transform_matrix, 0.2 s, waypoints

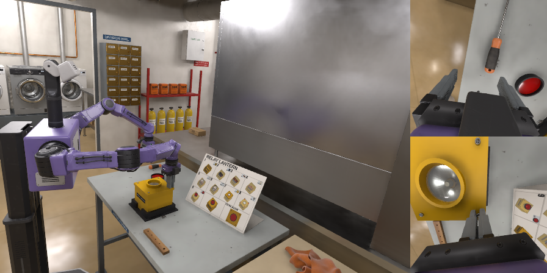R 583 -68 148, 0 0 -100, 86 51 0, 8. L 538 521 92, 0 0 -100, 41 -91 0, 94. Base. Camera 301 -1344 809, 32 90 -28, 95 -31 8
right matrix: -0.510 0.860 -0.005 0.583 0.860 0.510 -0.001 -0.068 0.001 -0.005 -1.000 0.148; gripper: 0.008
left matrix: 0.910 0.414 -0.001 0.538 0.414 -0.910 0.002 0.521 0.000 -0.002 -1.000 0.092; gripper: 0.094
base: 0.000 0.000 0.000

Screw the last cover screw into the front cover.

right matrix: 0.015 1.000 -0.007 0.582 1.000 -0.015 -0.003 -0.066 -0.003 -0.007 -1.000 0.149; gripper: 0.000
left matrix: 0.910 0.414 -0.001 0.538 0.414 -0.910 0.001 0.521 0.000 -0.001 -1.000 0.092
base: 0.000 0.000 0.001
